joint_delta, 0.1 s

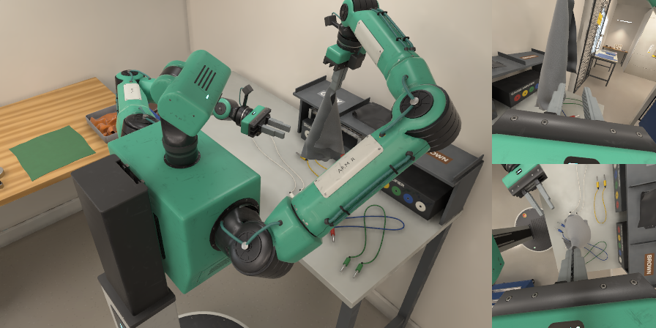R joints 133 20 -103 83 135 -90 -27, 541 -20 1316, -2 16 -99, 100 -2 -3, 2. L joints 70 69 -77 137 114 -5 -33, 461 89 1138, 34 -94 -6, -94 -34 1, 30. Torso joints 642. Base. Camera -308 -653 1891, 49 59 -64, 77 -64 0

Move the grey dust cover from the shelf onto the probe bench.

R500501500501500500500498 L658489325504465566550500 B500500500
